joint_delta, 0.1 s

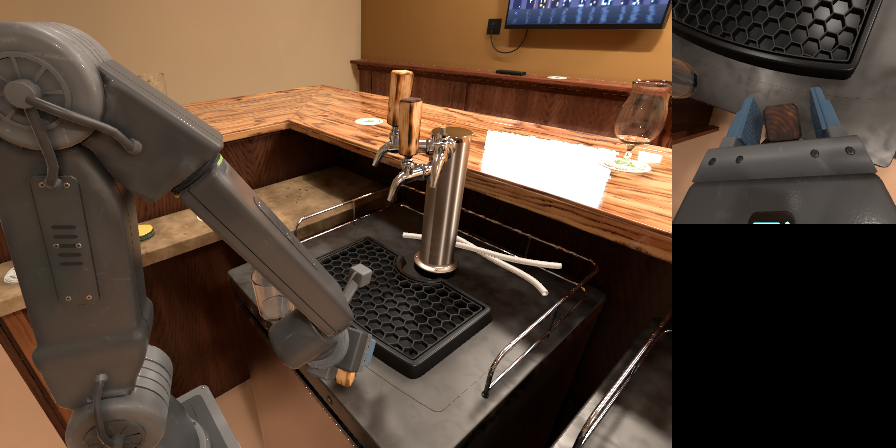R joints 22 2 146 90 31 -129, 291 -16 73, 61 30 -73, 44 -90 0, 59. Camera 31 -350 523, 52 70 -48, 79 -61 -3

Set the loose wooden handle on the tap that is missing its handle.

R499499502501500499495
